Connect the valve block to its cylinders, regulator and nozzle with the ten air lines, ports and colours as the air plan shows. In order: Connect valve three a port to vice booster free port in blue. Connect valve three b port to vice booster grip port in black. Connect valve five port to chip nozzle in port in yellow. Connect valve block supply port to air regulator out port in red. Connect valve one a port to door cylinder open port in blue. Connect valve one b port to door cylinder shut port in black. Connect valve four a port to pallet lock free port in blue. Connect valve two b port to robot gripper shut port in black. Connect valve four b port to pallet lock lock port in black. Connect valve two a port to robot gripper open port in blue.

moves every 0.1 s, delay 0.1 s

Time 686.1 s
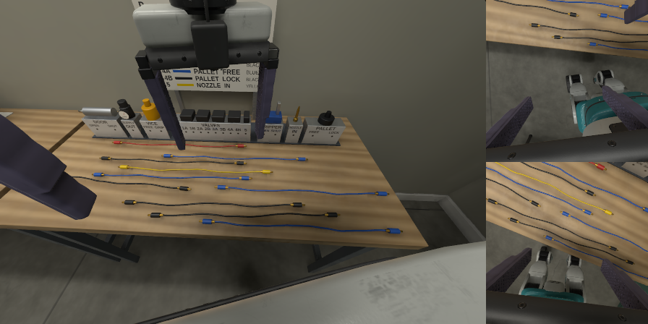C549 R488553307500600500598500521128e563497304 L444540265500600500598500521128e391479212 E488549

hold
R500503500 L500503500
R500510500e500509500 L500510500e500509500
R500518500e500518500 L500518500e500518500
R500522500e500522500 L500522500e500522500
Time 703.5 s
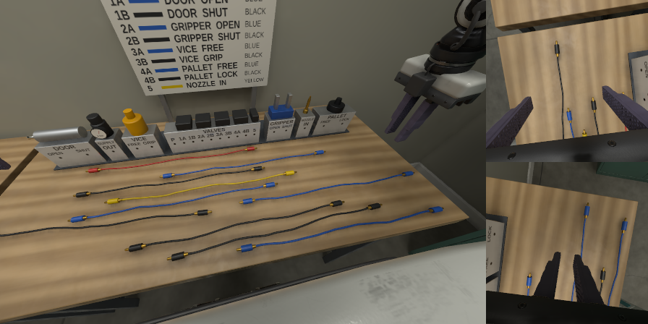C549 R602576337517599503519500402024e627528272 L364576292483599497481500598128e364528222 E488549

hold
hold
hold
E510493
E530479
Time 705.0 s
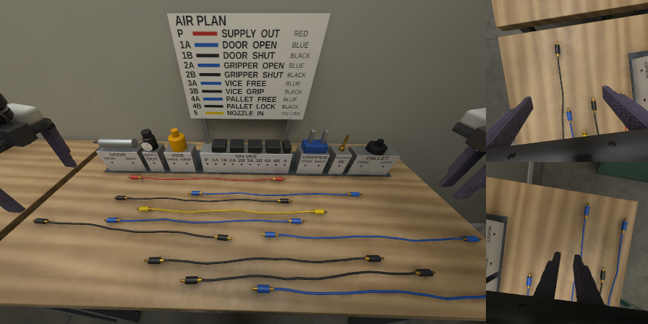C541 R621579312517599500498500400024e633531244 L379579317483598500502500600128e365530249 E500541

R488504509 L530504508500500500497
R483507514 L543506512
R480508516 L551508514500500500475
R478509517500499500500e491489520 L554509515
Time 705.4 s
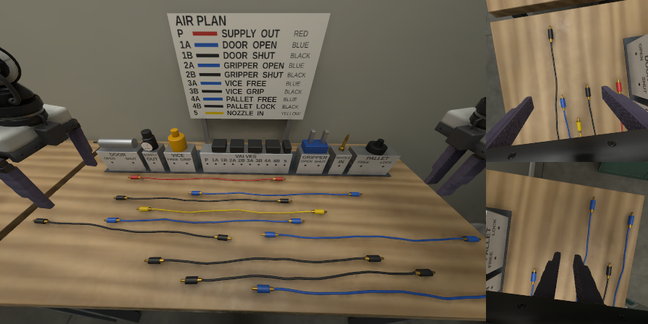C541 R615581317517598500498500400024e632529248 L394581321482598500502500600115e367528255 E500541

R479510517 L555510515500500499478
R479511517 L554511514e525490534
R479512517 L554512514501500500479
R479513517 L554513515
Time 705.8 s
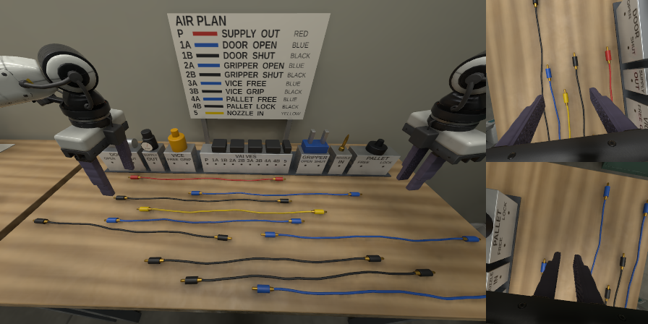C541 R606586324518598499499500400024e628525256 L418585327482598500501500600073e377524271 E500541

R479514517 L554514515500501499476
R480516517 L553515515
R480518517 L552518515501500499483
R482522516 L550523514
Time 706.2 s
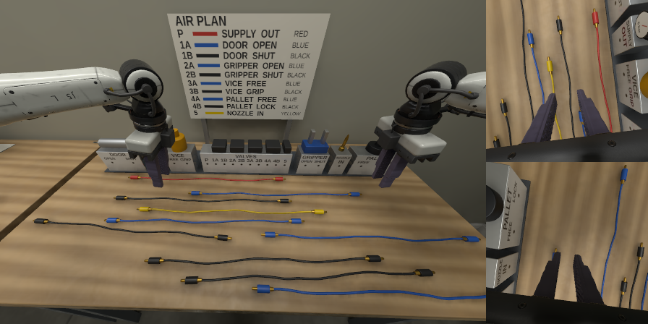C541 R598591331518598499499500400024e622524266 L439591333482598500502501600038e392524286 E500541

R484526515500499500500 L546527513e537508522
R490528511 L532528510
R495526506 L517525507
R498515503 L506515503
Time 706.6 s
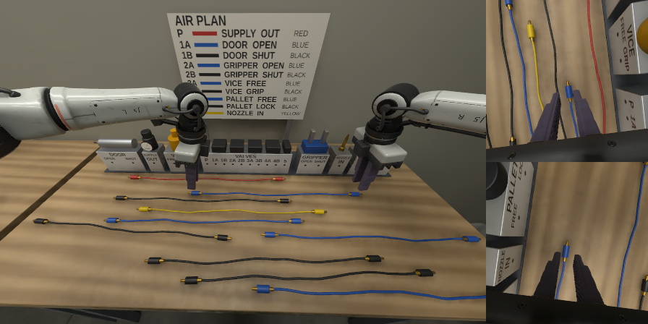C541 R591604337518598499500499400024e617526274 L459604339482598500502500600024e408528296 E500541

L501505501
hold
hold
hold
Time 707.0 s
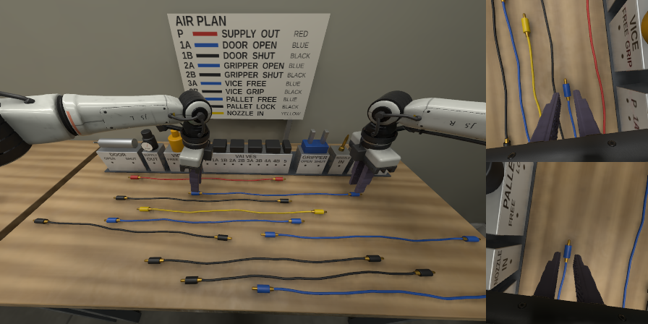C541 R591606338518598499500499400024e617528275 L460606339483598501502500600024e410530297 E500541

hold
R502509500 L499509500500499500500
R503518500e500504501 L498518500
R503521500500501500500e500504501 L497520500
R502517500 L497517500
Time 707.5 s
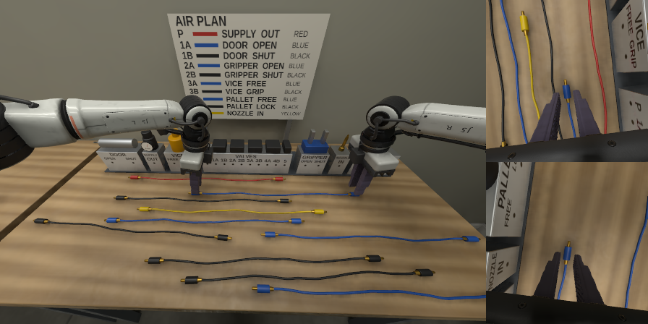C541 R591610338518598499500499400024e617529275 L459610339482598500501500600024e410532297 E500541

R502512500 L497512500
R502507500500500500476 L498508500500500500476
R501503500
L500501500
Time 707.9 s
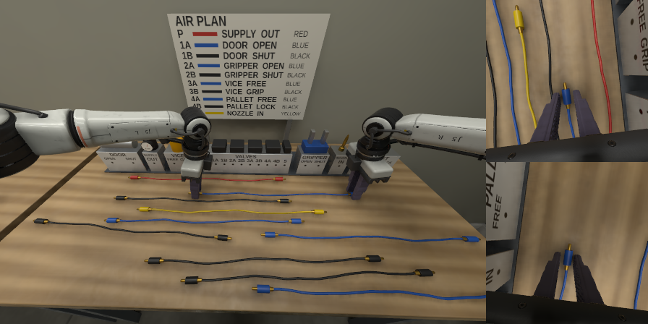C541 R592616338518598499499499400024e617531276 L458616339482598500501500600024e409534297 E500541

hold
hold
hold
R499498500 L501498500
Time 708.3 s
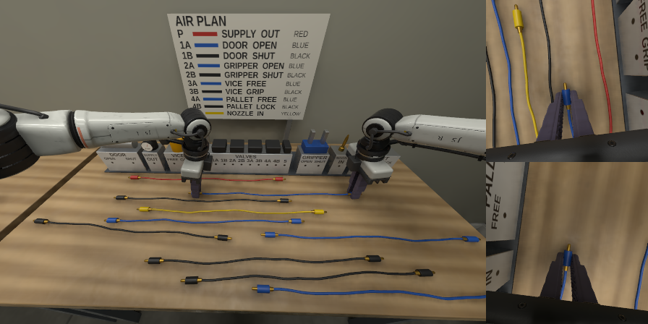C541 R592616338518598499499500400014e617531276 L458616339482598500501500600014e409535297 E500541

R494489501 L501488500
R486477501501498500500 L501477501500501500500
R469470502501493501500 L496470502500507500500
R454468503501486501500 L490469503500514500500
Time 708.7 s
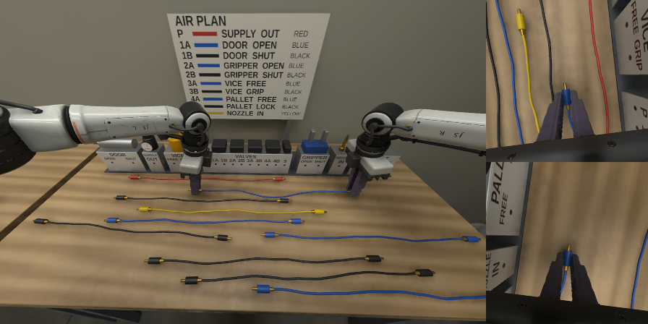C541 R589611338518598500500500400014e616529276 L458611339483598501502500600014e409532297 E500541

R446473504501480500500 L487473504500521500500
R442479505501476500500e476485518 L484479505499525500500
R440484506502474501500e473487519 L482484506499526500500
R439488506502474501500e472492519 L481487507500526500500
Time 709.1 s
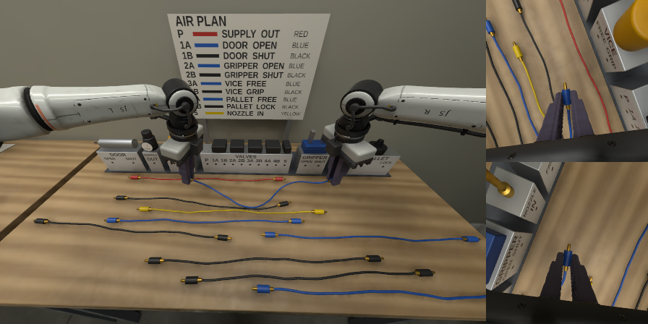C541 R570600340517598506523502403014e608523282 L454600341483598505526499597014e403527294 E500541

R439491507502474502500e470494519 L481491508500527500500
R440493508501473502500 L480493508500527500500
R443495508501473502500 L481496508500526500500
R447498508502474502500 L482498508500527500500
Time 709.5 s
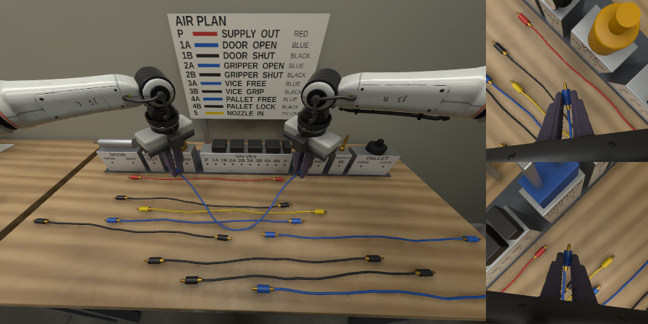C541 R540594343510598515564505423014e594520291 L444594344487599512566500575014e395526288 E500541

R453500509502474502500 L484500509500527501500
R457502509502474503500 L486501509500527501500
R464504509501474503500 L488504509500527500500
R470506509501474503500 L490507510500527500500e491504493
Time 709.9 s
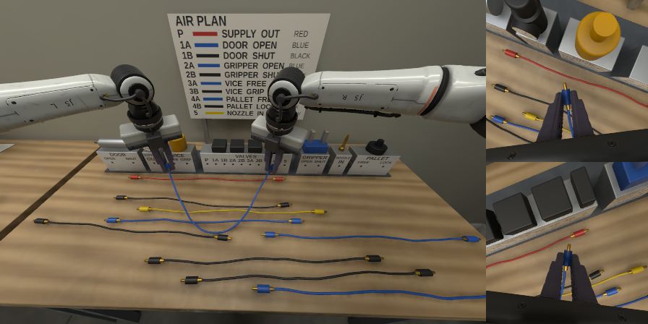C541 R518594347501598519589508455014e583522297 L437594348492598516591500542014e389528284 E500541

R475510510501474503500 L492510511500527500500e494503495
R480513512501475502500 L494513511500525500500e496508498
R486520513501484501500 L496520513500516500500e501511503
R490524513500494501500 L498524514501506500500
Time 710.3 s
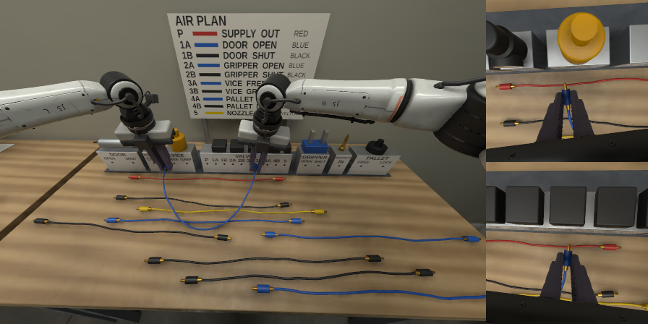C541 R507598351490598518599512492014e577527300 L433598353500599517600500503014e386531283 E500541

R495517509 L499517508
hold
R501499500501500500500 L500499500
hold
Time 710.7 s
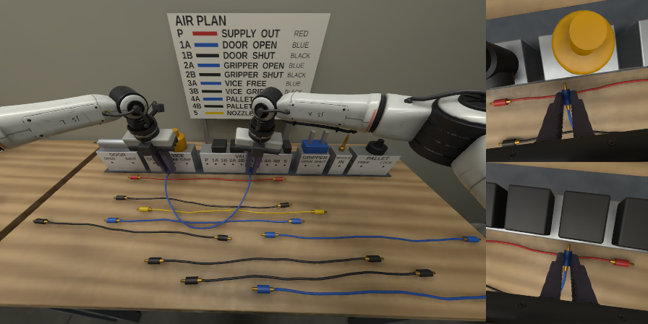C541 R504606355488598517599512498014e574532301 L433606356500598518600500498014e388534284 E500541

hold
R500500502499500500500 L502500503499501500500
R499500504 L502499506498502500500
R499500506499500500500 L502499508499501500500
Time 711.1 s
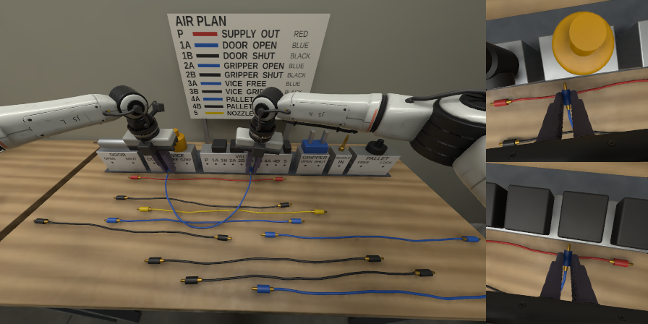C541 R505605355488598517599512498014e574532301 L433605357501598517600500497014e388534285 E500541

R500500508 L501500509
R500500510 L500500510
R501500513 L500499513
R501500514 L500500514
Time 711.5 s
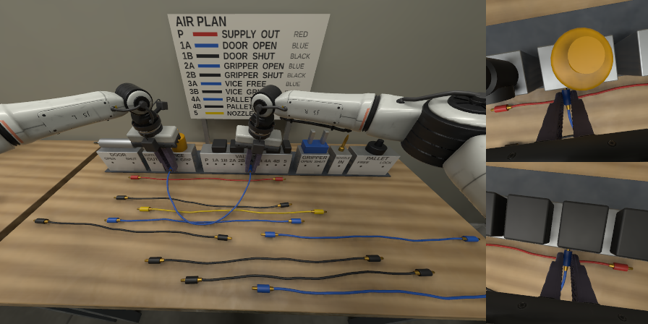C541 R504605358488598515599512498014e571533302 L433605360500599515600500497014e392534288 E500541

R500500515 L500500514
L500500514
L500500509
R500500504 L500500504
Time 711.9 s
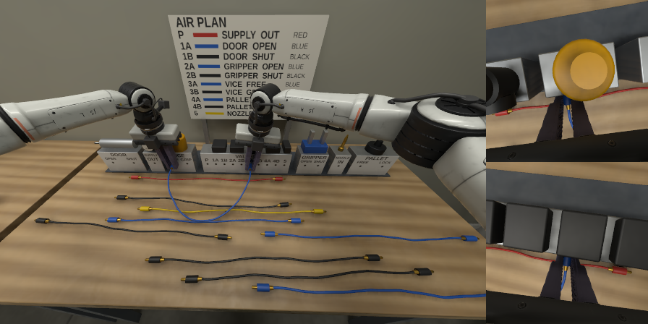C540 R504605361489598514599512498014e569534303 L433605363500599514600500497014e394535290 E500541

R500500499 L500500499
R500500498 L500499498
L500499498
hold
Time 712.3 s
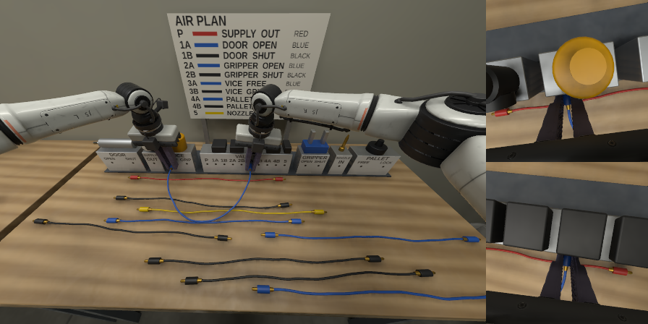C541 R504605359488598516599512498014e571533302 L433605362501599517600500497014e392534287 E500541

hold
R500500499500500500510 L500499498500500500510
R500500498500500500505 L500499498500500500505
hold
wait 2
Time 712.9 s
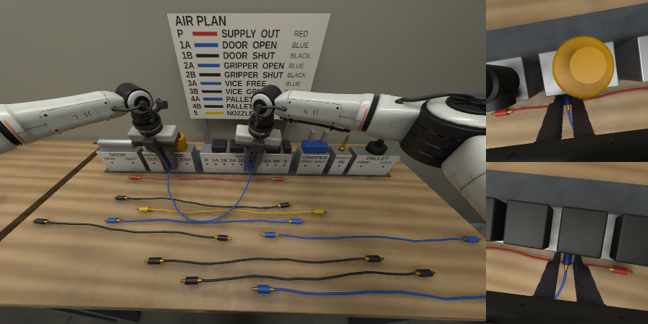C541 R504605359488598516599512498024e571533302 L433605362501599517600500497023e392535287 E500541

hold
hold
hold
R501495500 L500495499
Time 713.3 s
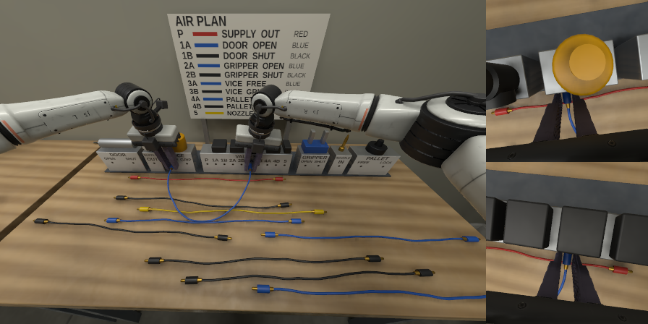C541 R504605359488598516599512498019e571533302 L433605361501599517600500497019e392534287 E500541

R502486498 L500486498
R504479492500504499500 L498479493500496500500
R506476485499510498500 L495477485500489500500
R508479481498516497500e505481495 L491480481500482500500
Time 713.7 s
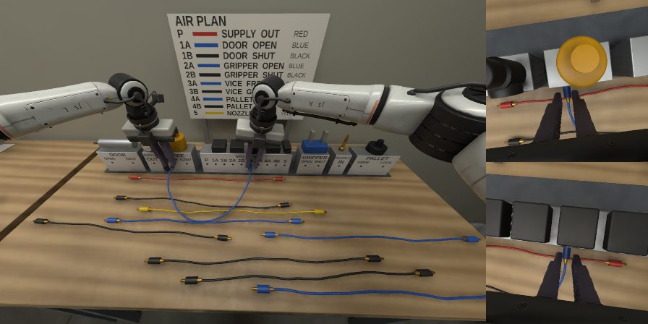C541 R506599357490598517599511493019e572530301 L433598359500599517600500501019e390532286 E500541

R510485481497521497500e503481495 L488485482500477500500
R512490483497523497500 L485490484499474500500
R514493483497523497500 L483493485499474500500
R514495482496523497503 L481496484500474500500
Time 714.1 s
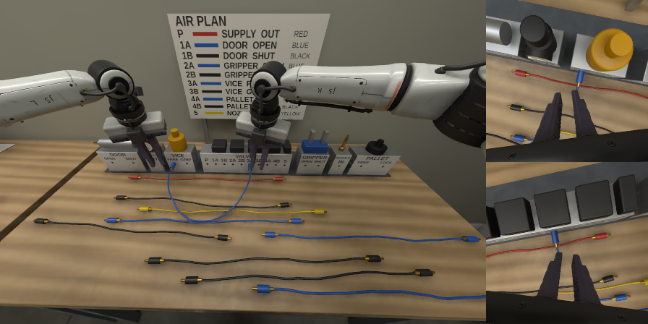C541 R510592349499599515592507462019e574522299 L427592351494599516593500536019e386529282 E500541

R515497482496523498500 L479497484500474500500e490494488
R515499483496523498500 L478499484499474500503e491496489
R516501483496524498500 L479501485500474500500e491500490
R516503483495524498500 L478504486500475500504
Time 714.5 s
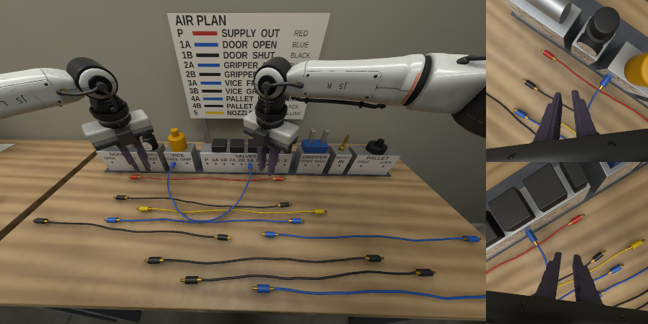C541 R517591341506599509573501432022e577519298 L418591344489599513572499570019e381527276 E500541

R516505484495523499500 L477506487500475500500
R515508485496523500500 L479508488499474501500
R515510486496523500503 L480510488499474501500
R514512487495523500500 L481512490500474500500
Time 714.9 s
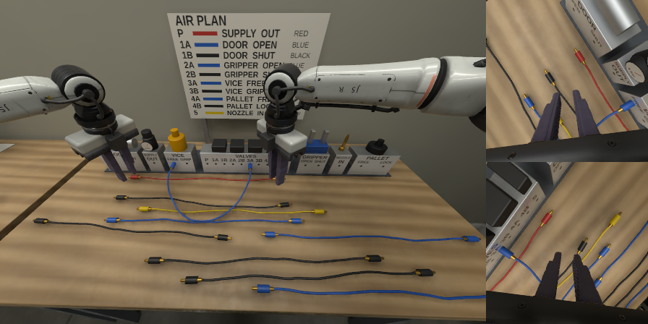C541 R524594334509600499544495411022e581519296 L408594339484598507539500592023e377528272 E500541

R511515488495523500500 L482515491500474500500
R510519490496519500500e509505498 L484520493500479500500
R509524492498511501500 L486524495500488500500
R506520495499505501500 L490521497500495500500
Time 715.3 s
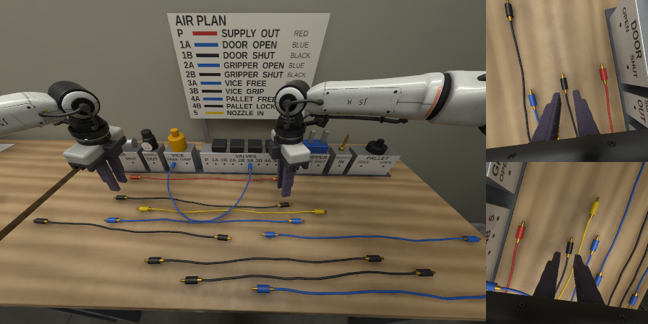C541 R529601329507599491515490402025e586521295 L401602335483599501506500600023e375531269 E500541

R502510497500502500500 L495510498
L499502500
hold
hold
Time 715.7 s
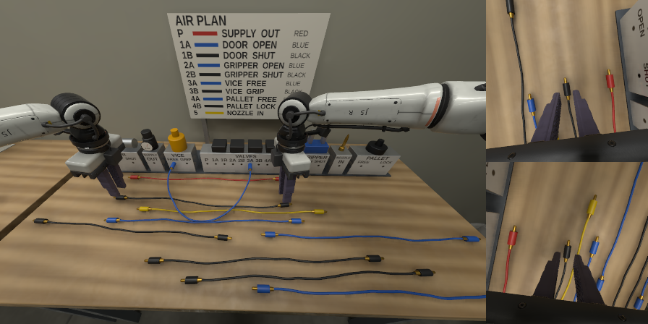C541 R530605328506599490512490401025e588524295 L399606334483599501503500600023e374533268 E500541

hold
R500509500 L498509500500499500500
R500518499 L496518500500498500500
R501521499 L495520500
R501518498 L496517500
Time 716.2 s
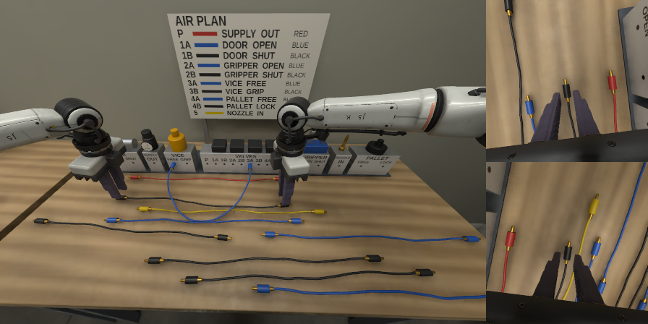C541 R530609328506599490512490401025e588525296 L398610334483599501502500600023e374535269 E500541

R501512498 L498512500
R500507499500500500475 L499508500500500500477
R500503500
L500501500
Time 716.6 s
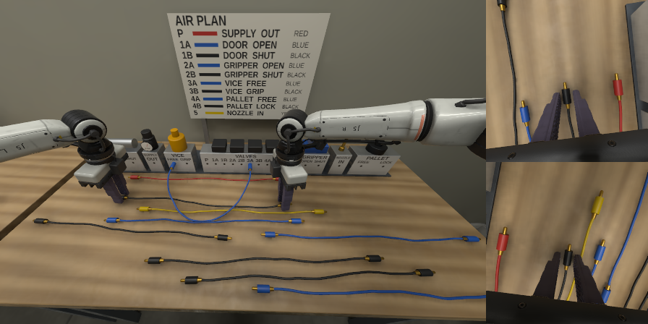C541 R530615327506599490512489401025e588528296 L397615335483599500502500600023e373537269 E500541

hold
hold
hold
R500498500 L501498500
R498488502 L504488501e502492502
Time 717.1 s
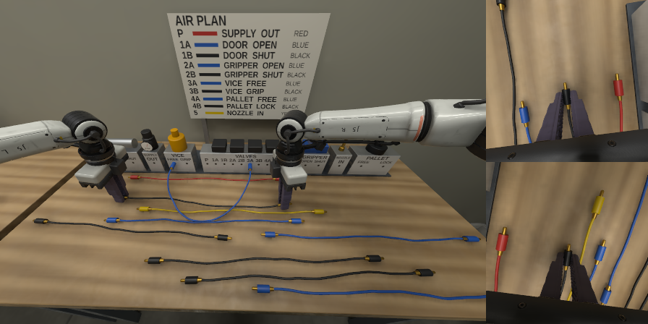C541 R530615327506599490512489401014e588528296 L397616334483599500502500600014e374537269 E500541

R496477504500499500500 L510476502500502500500
R493469508501492500500 L520468503500509500500
R490467513502485500500 L529467506500517500500
R488472514502480501500 L533472508500522501500
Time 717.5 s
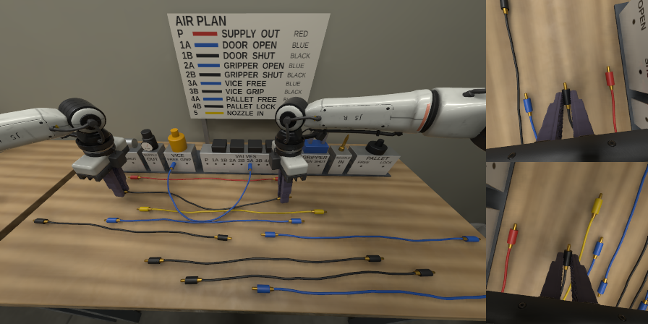C541 R529607329507599491517490402014e587525296 L401607335483599502508500600014e375533270 E500541

R489480514503477501500 L533480508500525500500
R489485514503476501500 L533485509500526500500
R488488514503476502500 L534488510500526500500
R488491515503477502500 L533492511500526499500
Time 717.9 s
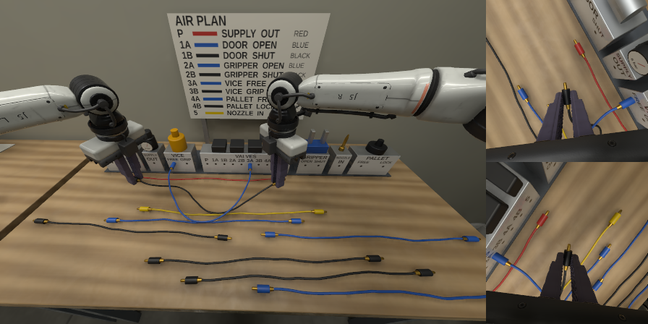C541 R524596335507600497549494413014e582521297 L416597339484598508543500590014e379529275 E500541

R489494515503477502500e492498502 L532494511500526499500e514494512
R489496515503477503500e494499502 L530496511500526499500
R490498514502477503500 L528498511500526500500
R491500514502476503500 L525501511500526500500
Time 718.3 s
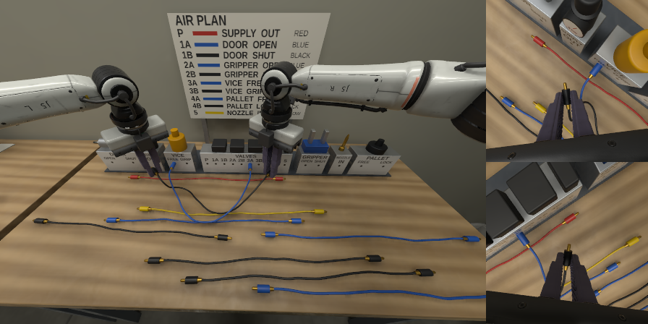C541 R519593342504600504577500436014e579521298 L430594344489598513575500566014e386527281 E500541

R492503514502476503500 L521503512500526500500
R493504512502477503500 L518504511500526499500
R494506511501477503500 L515506511500526499500
R495509512501476503500 L513509512501526499500
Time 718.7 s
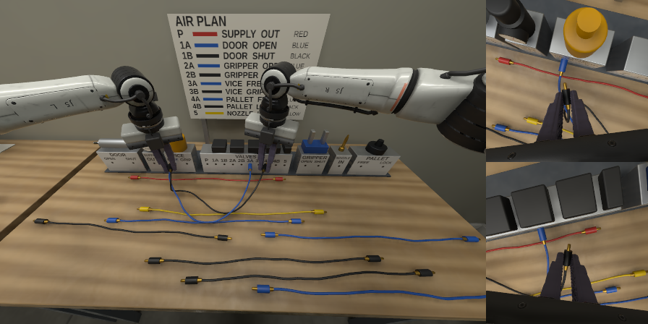C541 R515594348497600506594505467014e577525299 L440595349495599516595500531014e390528285 E500541

R495514512501478503500 L510514512501524500500
R496521511501486502500 L506520513501515500500
R497525511 L504524513500506500500
R499517507500499500500 L502517509
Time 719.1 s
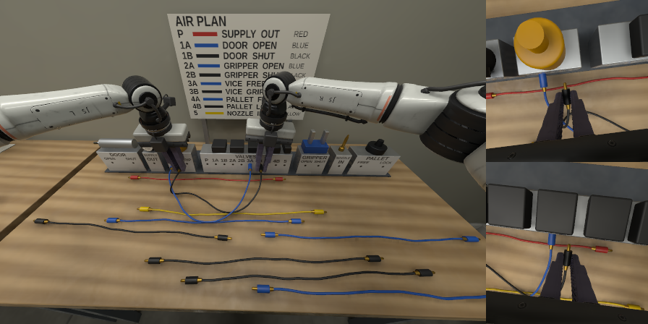C541 R513599352492600505600508495014e576530301 L444600353500598518600500500014e392532288 E500541

L500506503
hold
hold
hold
